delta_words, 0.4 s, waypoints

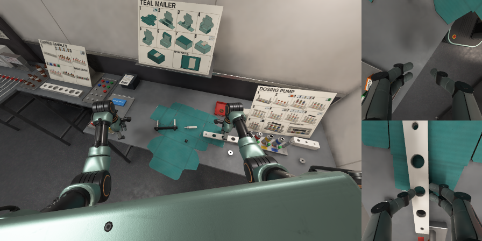R 277 777 385, 3 99 -15, 24 14 96, 26, tips 0 -21 144, 12 22 146, -12 22 146. L -338 704 367, 0 100 0, 22 0 -97, 35, tips 0 27 146, 12 -25 147, -12 -26 147. Base. Head -7 57. Camera 807, 0 84 54, 100 0 0

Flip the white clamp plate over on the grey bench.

R left 1 down 7 near 6 tipaway 7 tipright 2 open 25t500483501i500509501m500509501 L right 0 tipaway 0 close 1t500500500i500500500m500500500 B500500500
